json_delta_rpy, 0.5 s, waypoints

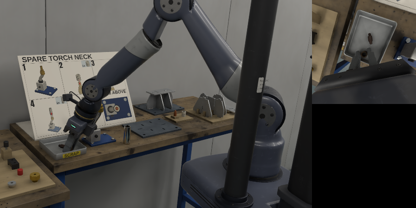R 419 430 24, 25 30 -92, 76 -65 0, 24. Base. Camera -654 675 513, 86 -43 -29, -43 -90 8

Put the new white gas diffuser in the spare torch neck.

{"arm": {"position": {"x": 0.2, "y": -0.3, "z": 26.9}, "rotation": {"roll": -0.2, "pitch": 0.0, "yaw": -0.3}, "grip": 0.23}, "base": {"forward": -0.2, "left": 0.0, "turn_left": 0.0}}
